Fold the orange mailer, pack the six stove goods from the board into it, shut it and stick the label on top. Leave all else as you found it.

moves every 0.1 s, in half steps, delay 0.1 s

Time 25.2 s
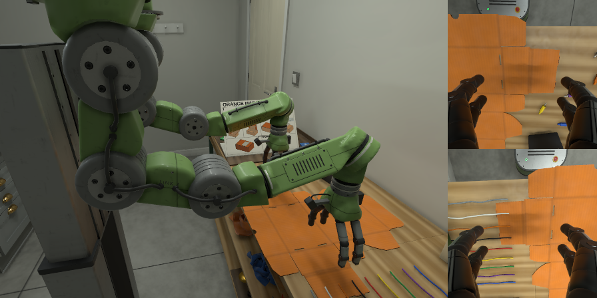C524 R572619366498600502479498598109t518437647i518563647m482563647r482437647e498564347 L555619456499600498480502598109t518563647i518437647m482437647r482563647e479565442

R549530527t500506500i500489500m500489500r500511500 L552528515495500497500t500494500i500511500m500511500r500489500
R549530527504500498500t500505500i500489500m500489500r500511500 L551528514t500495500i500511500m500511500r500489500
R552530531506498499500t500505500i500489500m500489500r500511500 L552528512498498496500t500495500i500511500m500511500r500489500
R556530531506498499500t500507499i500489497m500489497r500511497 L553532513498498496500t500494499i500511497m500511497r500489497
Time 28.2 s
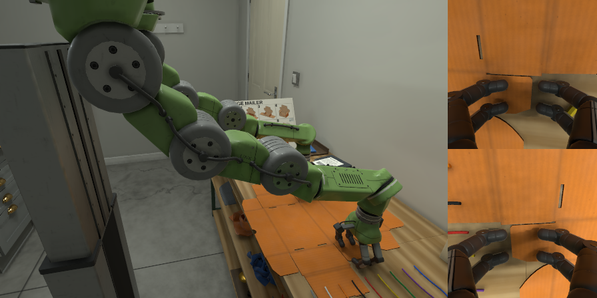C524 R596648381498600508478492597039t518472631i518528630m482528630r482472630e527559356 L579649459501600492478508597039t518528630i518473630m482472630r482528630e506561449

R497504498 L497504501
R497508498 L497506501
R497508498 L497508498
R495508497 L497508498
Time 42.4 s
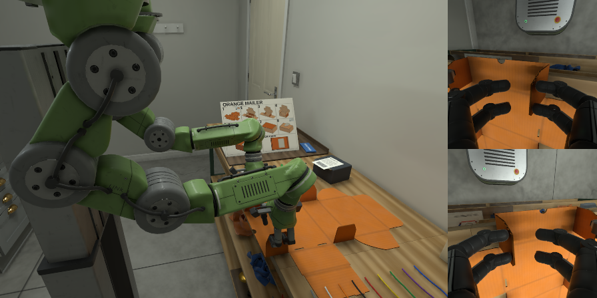C524 R538636393492594532479467592036t519473630i518526630m482526630r482474629e473569342 L532636424507594467479533592034t518526630i518475630m482475630r482525629e450573436

R498494492500500500500r500497502 L495494508500500500500t500502501i500497501m500497501r500505502
hold
Rr500497500 Lr500502500
Rm500501500 Lr500499499
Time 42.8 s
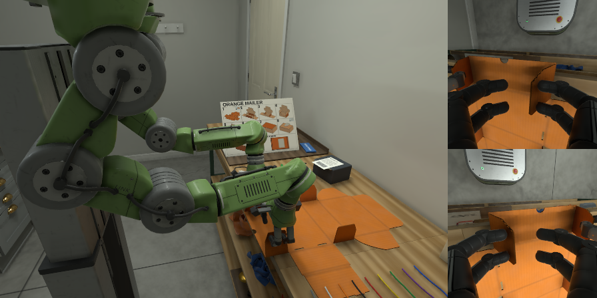C524 R538636393492594532479467592039t519472631i518527631m482527631r482472631e472569342 L532635424507594467479533592040t518528631i518472631m482473631r482529632e450572436

Rr500500499
Rt500501500r500501500 L502502497
R499504509501500498500 L503506488
R497508515503500499500r500501500 L504510479
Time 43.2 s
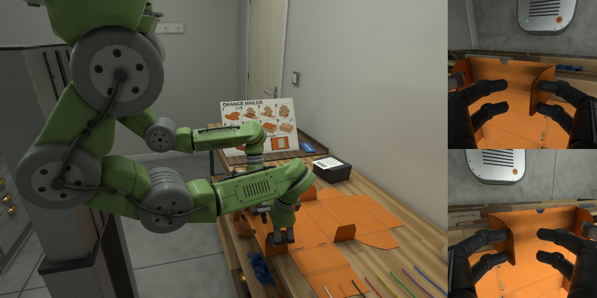C524 R538636393492594532479467592039t519472631i518527631m482528631r482471631e473569342 L532636423507594467479534592040t518528631i518472631m482472631r482528631e450573436

R497506512503500499500
L500502493
Lt500499499
hold
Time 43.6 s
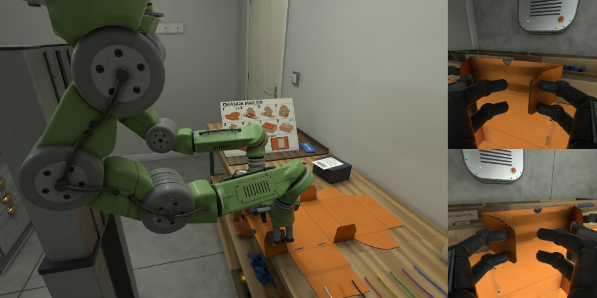C524 R538637395492594533479466592039t519472631i518527631m482528631r482472631e473569343 L533637421507594467479533592040t518528631i518472631m482472631r482528631e451573436

hold
hold
L500500500
R497502501 Lr500499500
L499500502t500500501
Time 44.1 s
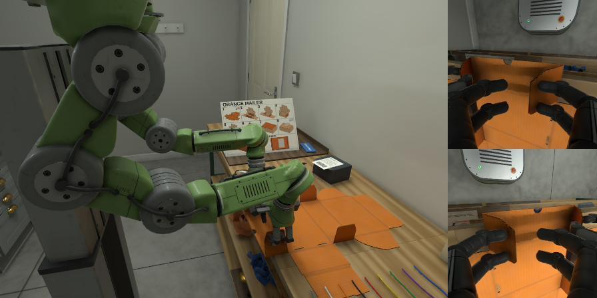C524 R538637395492594533479466592039t519472631i518527631m482528631r482472631e473569342 L533637421507594467479534592039t518527630i518472631m482472631r482528630e451573436

Rt499500500
hold
Ri500499500m500499500r500501500 Li500501500m500501500
R499508502i500494500m500494500r500506500 L499510494i500506500m500506500r500494500
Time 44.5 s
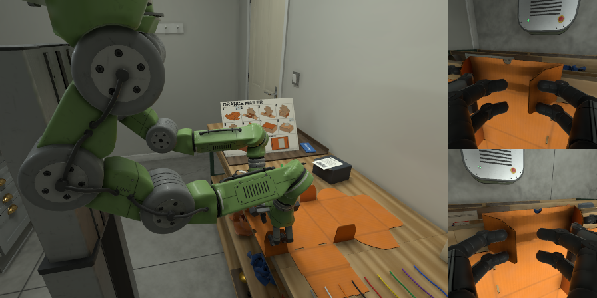C524 R538637395492594533479466592039t518472630i518527631m482528631r482472631e473569342 L533637421507594467479534592039t518527631i518472631m482473631r482528630e451573436

R498520506t501500500i500488500m500488500r500512500 L499524490i500512500m500512500r500489500
R496530509i500488500m500488500r500499500 L499534487i500512500m500512500r500498500
R496534507i500489500m500488500r500496500 L499536490i500512500m500512500r500504500
R495534504t500511497i500489494m500489494r500513494 L500532493t500492497i500507496m500507496r500492496
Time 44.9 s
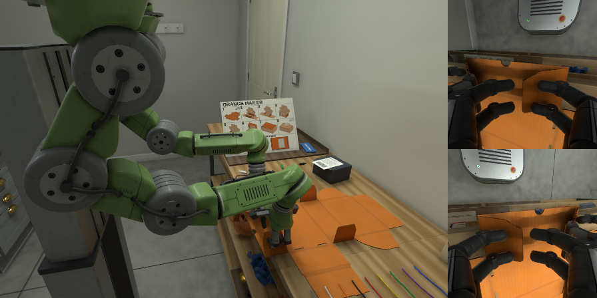C524 R538643396492594533479466592027t519472630i518515631m482516631r482476630e474571343 L533643419507594467479533592027t518527631i518484631m482485631r482522630e452575436

R497530505t500519491i500480485m500480485r500528485 L500528493t500483493i500516489m500515489r500478489
R498518506t500525488i500475479m500475479r500535478 L499518494t500477488i500524480m500523480r500467479
Rt500518491i500479485m500480485r500525484 L499508497t500480490i500523483m500523483r500472482
Rt500513496i500485493m500481489r500521488 Lt500486495i500516492m500519490r500479489
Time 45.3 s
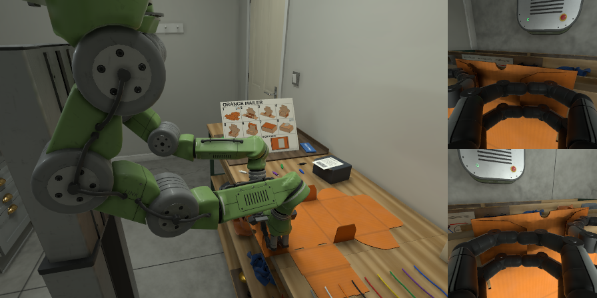C524 R538647397492594533479466592000t519489624i518502621m482505623r482493623e474573344 L533647418507594467479533592000t519511624i518498621m482495623r482507623e452576436

Ri500484492r500521488
R497482498t500513494i500482488m500479486r500523486 L498482503t500487495i500518488m500522487r500478487
R493452496t499512494i500484489m500481488r500521487 L497456508t500503505i500491506m500494505r500506505
R496422483t500497505i500510505m500506505r500494505 L497426519i500491505r500507505
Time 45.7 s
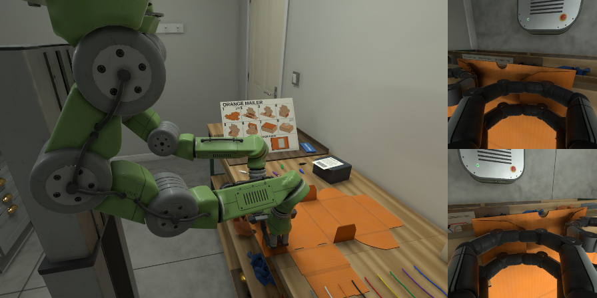C524 R537643397493594533479466592000t519492626i518502626m482505627r482494627e473571343 L533643419507594467479533592000t519508627i518497626m482495627r482506628e452575436

R499408468m500506504r500494504 L491404532r500506503
R502426468t500497503i500509504r500494503 L491418530r500503501
R500462481 L495460516
Rr500499500
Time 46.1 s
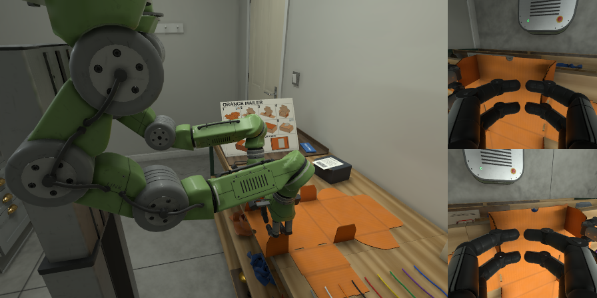C524 R537629392493594533479466592006t518489631i518511630m482511631r482489631e471567341 L532629424508594467479534592006t519511630i518489631m482489631r482512631e450570436

hold
hold
L498498499
hold
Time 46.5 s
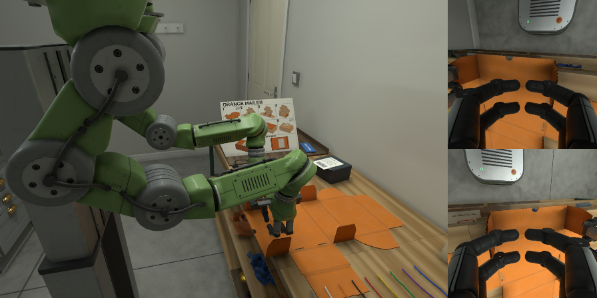C524 R538629392492594533479466592007t518489630i518511630m482511631r482489631e471567341 L533629424507594467479534592006t519511630i518489631m482489631r482512631e451570436

hold
R534500472492500497500t500497500i500503500m500504500r500497500 L513502539507500500500t500503500i500497500m500497500r500503500
R572504444486500496500t500491500i500509500m500509500r500491500 L531504582513500501500t500509500i500491500m500491500r500508500
R591502428483500496500t500486501i500514500m500514500r500486500 L543504604517500504500t500513501i500486500m500486500r500514500
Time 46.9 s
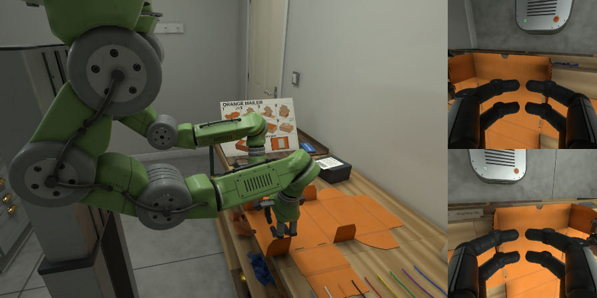C524 R544629386494595529479470593012t518485630i518514631m482514631r482486631e476566343 L535629432507596471479530593012t519515630i518486631m482487631r482514631e455570437

R592502423482500495500t500487501i500514500m500514500r500486500 L545506607518500505500t500513500i500486500m500486500r500514500
R591502421480500494500 L542504608518500505500m500490500
R590504420480500494500t500496500m500505500 L538502608519500503500
R582508420483500494500t500499499 L532508606519500503500
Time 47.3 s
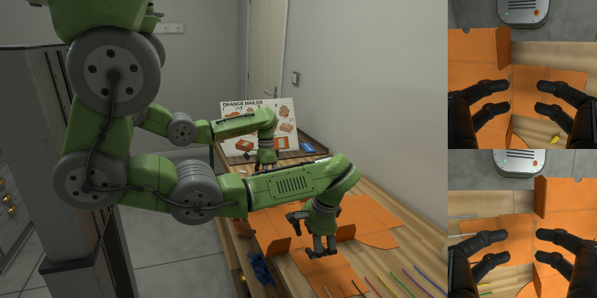C524 R564630370496598517478483596038t518473631i518527631m482527631r482473631e490565344 L545631454503598483479518596038t519527630i518473631m482473631r482527631e468569443

R571520422484502495500 L528520601517500504500
R551542431488502497500 L518544583513500501500
R533562445492500497500 L507564564
R519574460 L494572546
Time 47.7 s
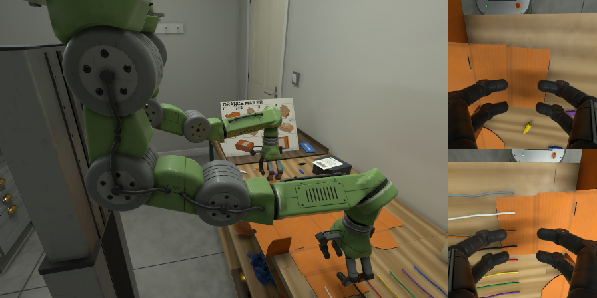C524 R576638356497600509478490597039t518472630i518528631m482528631r482472631e501567342 L549639472501600490479510597039t519528630i518472631m482472631r482528631e476571449

R509570475498500496500 L488564533
R501552487 L489548517
R498534496 L493530503
R495518504 L501512491
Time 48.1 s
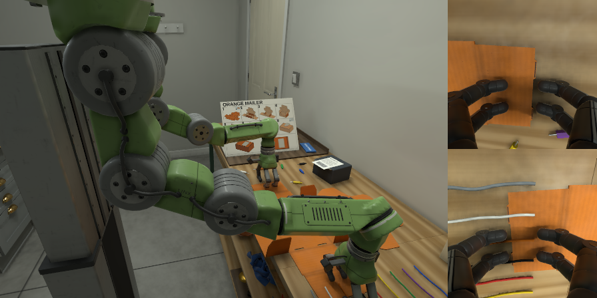C524 R577650352498600508478491597039t518472630i518528631m482528631r482472631e503570341 L548650476502600491479509597039t519528630i518472631m482472631r482528631e477573450

R494506510 L503502485
R492502512503500499500 L504502483498500499500
R494502510506500502500 L504500486494500498500
R496502507506500502500
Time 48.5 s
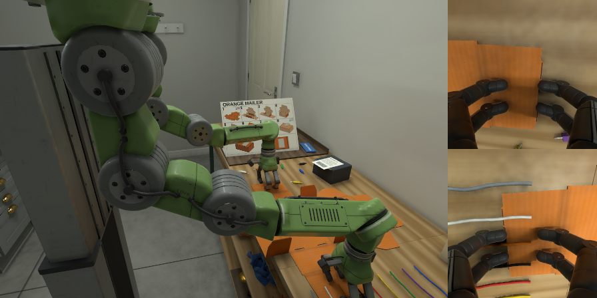C524 R577650354498600510478490597041t518471630i518528631m482528631r482471631e503570342 L549650474502599490479510597041t519529631i518472631m482472631r482529631e477573450

Lr500498500
Rr500502500
Lr500497500
R496502502503500502500t500503500r500503500 L500502496496500500500t500496500
R498498503514500504500 L500498496486500496500r500496500
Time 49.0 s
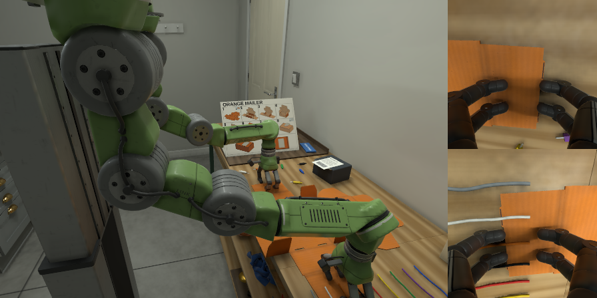C524 R576650354498599511478489597042t518470631i518528631m482528631r482470631e503570341 L549650474502599489479511597042t519530631i518472631m482472631r482530631e477573450

R498492503523500505500t500504500r500504500 L502494494475500494500
R497486501529500507500 L500488493471500493500t499495500r500496500
R497482501529500507500t501506499r500505499 L500486493471500493500t499494499r500495499
R496480502523500505500t500505498i500492497m500491497r500511496 L502482494477500495500t500496498i500506498m500506498r500492497
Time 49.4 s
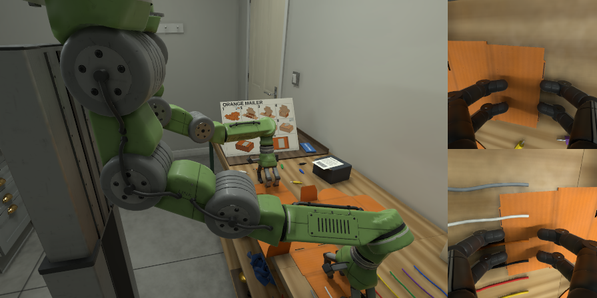C524 R577647354494596528479471593043t518469632i518528631m482528631r482470632e505569338 L549648473506596472479529594043t518531632i518472631m482472631r482530632e478572454

R494478506515500503500t500509496i500486494m500486494r500516493 L502480494485500497500t500497498
R493478507509500501500t500508496i500488495m500488495r500514494 L501476491492500497500
R491478511t500505498i500495499m500496499r500511497 L500476486
R492478516t500499501i500505503m500505503r500503501 L500474481r500493498
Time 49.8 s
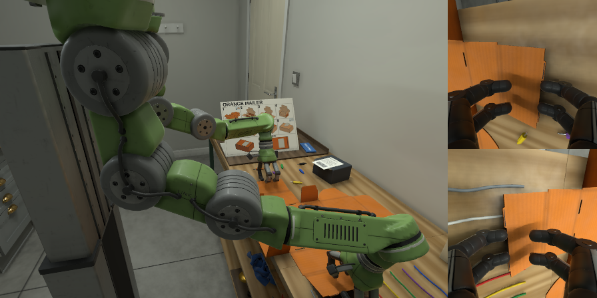C524 R576642354493594534479465592026t519474629i518516626m482516626r482475628e505567336 L550643473508594466479534592038t518532631i518478629m482478629r482530631e478570455

R491476521r500502501 L503474481
R491478525 L503474476
R492478528 L504476472
R491480530 L505478466
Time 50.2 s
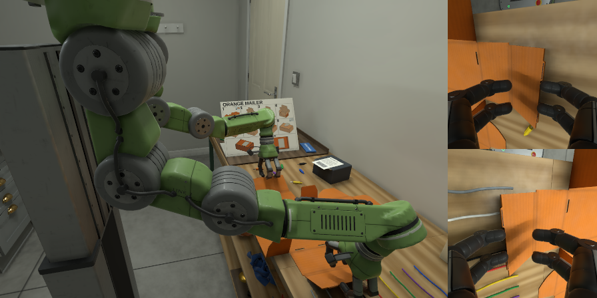C524 R575637357493594534479466592035t518470630i518521629m482521629r482471630e503565338 L550636470508594467480534592036t518531630i518478629m482478629r482530630e478568454

R491482532 L507484464
R489488536t500506500r500507499 L507488464t500495500r500492499
R489492536t500506500i500499500m500499500r500508499 L507492464i500501499m500501499r500492499
R489496536t500505500i500498499m500498499r500507499 L507496464r500495500
